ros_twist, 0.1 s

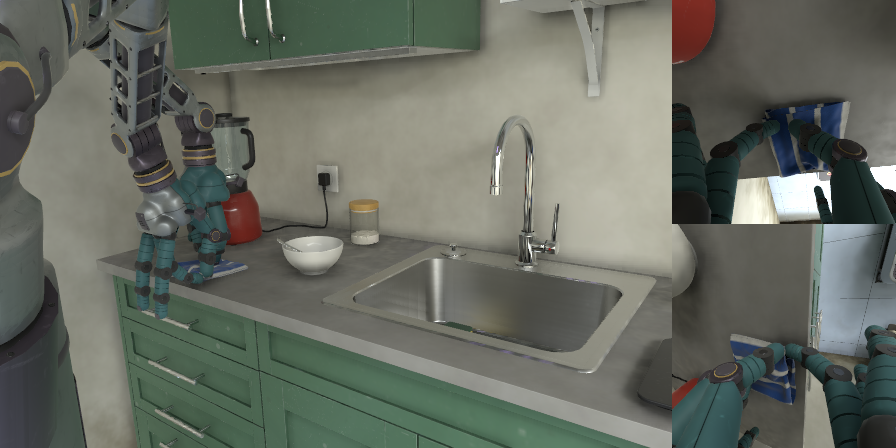R 661 371 942, 35 0 -94, -94 4 -35, 0, tips 0 -14 232, 37 141 224, 0 13 235, -37 141 224. L 773 478 941, 1 1 -100, -14 -99 -1, 13, tips 0 23 231, 37 -156 214, 0 -19 234, -37 -158 212. Camera -82 -665 1332, 75 62 -23, 63 -78 -4

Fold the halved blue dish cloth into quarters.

right_twist: {linear: {x: -0.002, y: 0.011, z: 0.050}, angular: {x: 0.00, y: 0.00, z: 0.00}}
right_gripper: {position: 0.000}
right_thumb: {thumb_x: 0.000, thumb_y: 0.000, thumb_z: 0.000}
right_index: {index_x: 0.000, index_y: -0.013, index_z: 0.006}
right_middle: {middle_x: 0.000, middle_y: 0.000, middle_z: 0.000}
right_ring: {ring_x: 0.000, ring_y: -0.033, ring_z: 0.016}
left_twist: {linear: {x: 0.000, y: 0.000, z: 0.000}, angular: {x: 0.00, y: 0.00, z: 0.00}}
left_gripper: {position: 0.015}
left_thumb: {thumb_x: 0.000, thumb_y: 0.000, thumb_z: 0.000}
left_index: {index_x: 0.000, index_y: 0.000, index_z: 0.000}
left_middle: {middle_x: 0.000, middle_y: 0.000, middle_z: 0.000}
left_ring: {ring_x: 0.000, ring_y: 0.000, ring_z: 0.000}
